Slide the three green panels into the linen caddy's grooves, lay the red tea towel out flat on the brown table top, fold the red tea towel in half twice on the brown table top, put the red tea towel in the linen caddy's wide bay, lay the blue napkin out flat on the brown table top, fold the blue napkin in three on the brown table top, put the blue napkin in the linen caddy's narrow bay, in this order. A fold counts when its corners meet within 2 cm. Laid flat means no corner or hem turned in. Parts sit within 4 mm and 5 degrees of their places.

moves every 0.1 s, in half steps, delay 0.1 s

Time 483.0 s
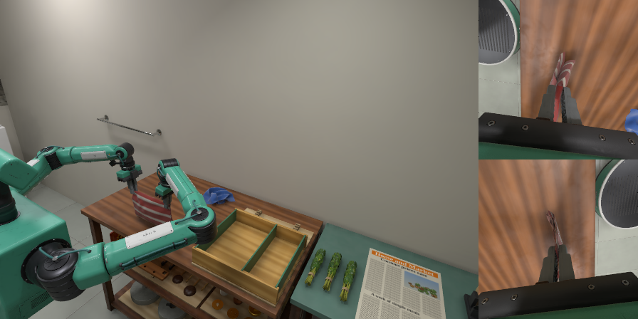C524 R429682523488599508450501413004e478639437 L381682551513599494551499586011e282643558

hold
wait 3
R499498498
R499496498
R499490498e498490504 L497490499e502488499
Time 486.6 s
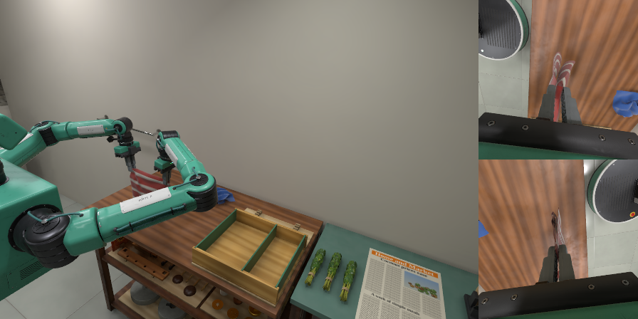C524 R429651524488599507450500413004e479608437 L382651552512599493551499586011e284612558

B512469501
L505498497 B515461501
B518454501
B520448500
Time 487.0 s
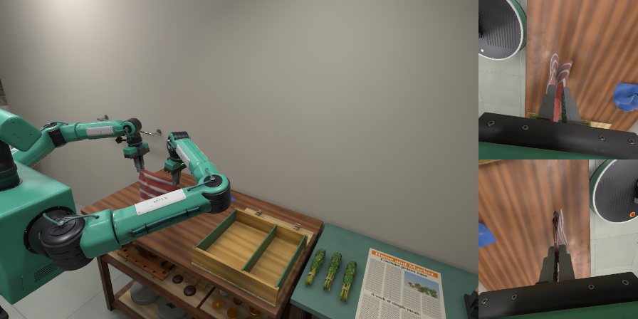C524 R443652522488599507450500413004e492608435 L395651550512599493550500586011e297612556

B522443501
B524439501
B525437501
B525435500
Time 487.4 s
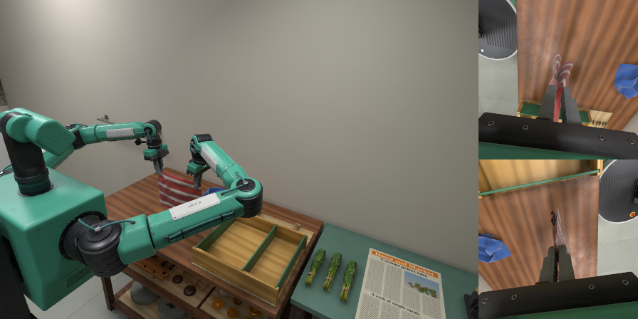C524 R468651518488599507450500413004e517608432 L420651546512599493550499586011e322612552

B525434500
B525434501
B525437501
B524440501
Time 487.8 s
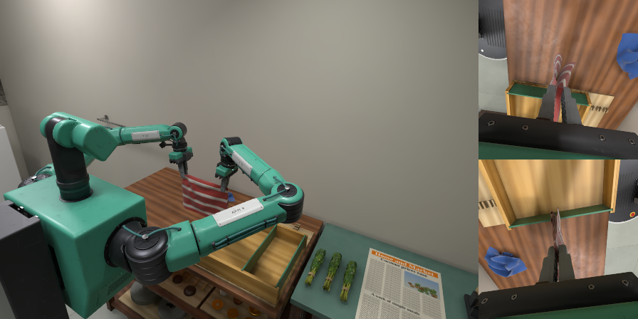C524 R498652513488599507450500413004e547608427 L450651541512599494550500587011e351612547

B522444501
B519449501
B517455500
B514463500
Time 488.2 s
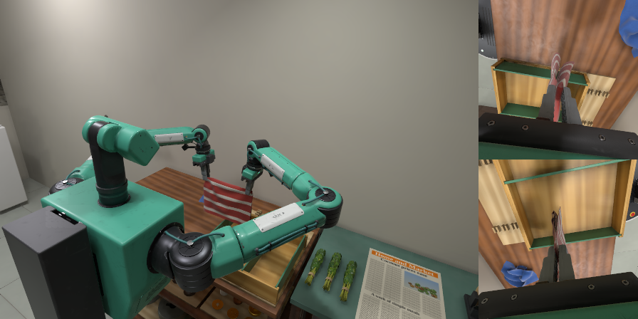C524 R523652510487599507451500413004e572608424 L475651537512599494550500587011e376612543

B511471500
B508479500
B505488500
hold
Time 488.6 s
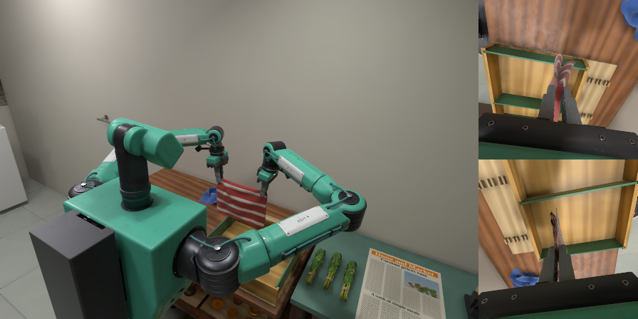C524 R537652507487599507451500413004e586608422 L489651535512599494550500587011e390612541

hold
hold
hold
hold
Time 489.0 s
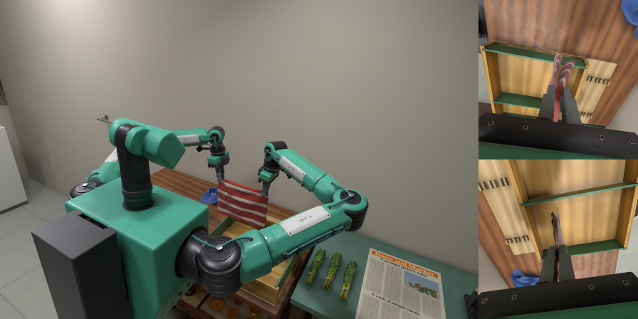C524 R537651507488599507451500413004e587608421 L490651535512599494550499587011e391612540

hold
hold
hold
hold
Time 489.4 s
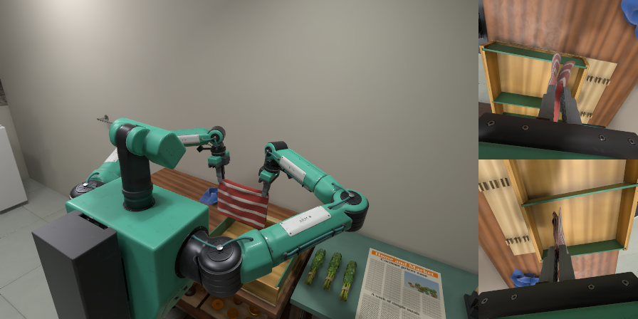C524 R538652507488599507451500413004e587608421 L490651535512599494550500587011e391612540

hold
hold
hold
hold
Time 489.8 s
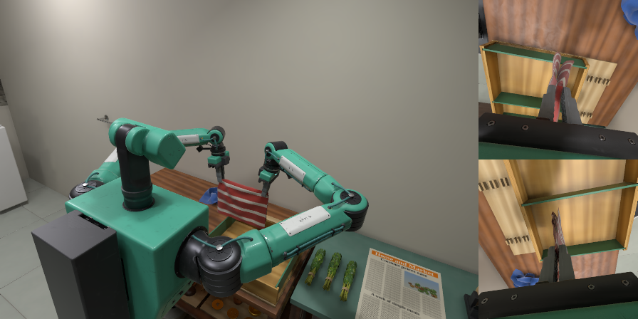C524 R538651507488599507451500413004e587608421 L490651535512599494550500587011e391612540

hold
hold
hold
hold
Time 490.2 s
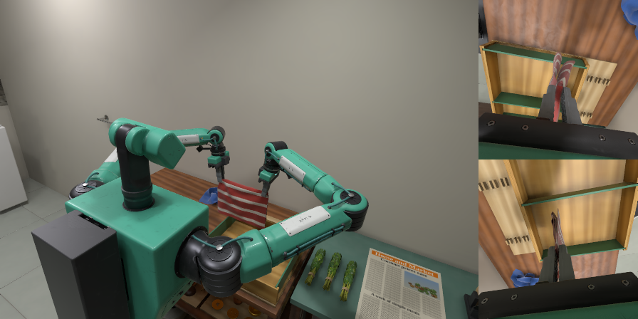C524 R538651507488599507451500413004e587608421 L490651535512599494550500587011e391612540

R498498497500504500500 L499498498500502500500
R499498494500506500500 L502498499500504500500
R498498488499508498500 L504498500500508500500
R495500482500512500500 L506500499500512500500
